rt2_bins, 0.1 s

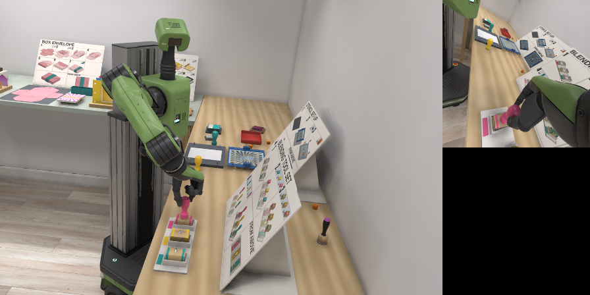R 492 -401 97, 0 0 -100, 14 99 0, 13, tips 17 27 125, 15 66 125, 7 43 72, -10 41 64. Base. Camera 1075 -1163 675, -49 78 -39, 82 56 10

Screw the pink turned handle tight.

0 128 128 128 128 128 128 207 128 127 129 128 129 128 128 128 128 128 128 128 128 128 128
